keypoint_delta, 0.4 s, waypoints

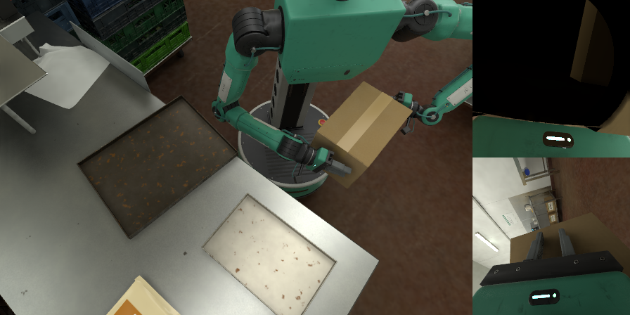R 362 941 414, 91 21 -35, -17 97 14, 30. L 514 925 713, -93 0 36, 0 -100 1, 30. Camera 1710, -1 89 45, 100 1 0

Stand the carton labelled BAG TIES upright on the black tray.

R510398510499504494498503495 L491397492503497507504506507
